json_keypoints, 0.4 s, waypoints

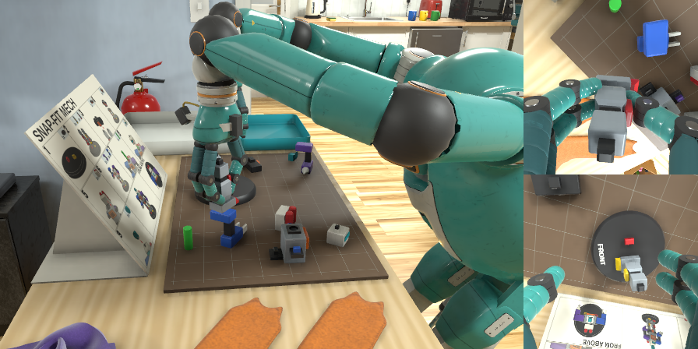R 562 -75 985, -2 6 -100, -41 91 6, 88, tips 0 -53 145, 12 52 147, -12 52 147. L 559 263 983, -1 2 -100, -61 -79 -1, 18, tips 0 18 144, 12 -16 146, -12 -16 146. Base. Camera 512 914 1302, -2 -91 -41, -100 2 1
{"right": {"points": [564.2, -82.6, 1104.6, 583.8, -124.3, 981.4, 539.6, -26.3, 988.3], "thumb": [0.0, -53.1, 145.2], "index": [11.5, 51.8, 146.7], "middle": [-11.5, 51.7, 146.8]}, "left": {"points": [560.8, 261.2, 1103.4, 547.7, 248.3, 983.4, 570.6, 278.1, 983.6], "thumb": [0.0, 18.3, 144.0], "index": [11.5, -16.3, 145.9], "middle": [-11.5, -16.4, 146.0]}, "base": [0.0, 0.0, 0.000]}

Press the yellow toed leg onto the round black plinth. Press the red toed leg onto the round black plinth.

{"right": {"points": [520.5, -161.5, 1094.6, 540.7, -207.9, 973.0, 497.4, -108.7, 976.2], "thumb": [0.0, -53.4, 145.2], "index": [11.5, 52.2, 146.7], "middle": [-11.5, 52.0, 146.8]}, "left": {"points": [558.2, 163.5, 1101.5, 553.4, 156.6, 981.2, 558.0, 178.8, 981.9], "thumb": [0.0, -8.0, 131.8], "index": [11.5, 7.2, 135.2], "middle": [-11.5, 8.2, 134.2]}, "base": [0.0, 0.1, 0.000]}
